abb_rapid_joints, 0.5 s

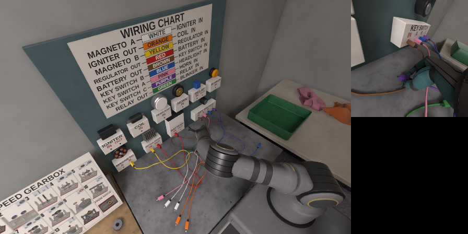R joints -44 75 -53 96 -125 -10 -118, 588 -67 18, 41 10 -91, 24 -97 0, 3, tips 13 28 104, 13 52 105, 6 36 62. Torso joints 595. Base. Camera 125 401 800, 60 -40 -69, -62 -78 -8
MoveAbsJ [-43.9,75.4,-53.1,95.6,-124.8,-9.9,-118.2], vmax, fine, tool0;
g_MoveTo 3.2;
Set_thumb [12.9,28.3,104.5];
Set_index [12.9,51.8,105.2];
Set_middle [5.5,36.4,62.2];
Set_torso [595.2];
Set_base [0.0,0.0,0.0];

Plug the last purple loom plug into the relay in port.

MoveAbsJ [-44.9,73.0,-54.4,97.2,-125.5,-10.9,-118.9], vmax, fine, tool0;
g_MoveTo 0.0;
Set_thumb [16.0,57.2,90.4];
Set_index [18.2,23.9,91.1];
Set_middle [5.5,36.5,58.2];
Set_base [-0.1,0.0,0.0];
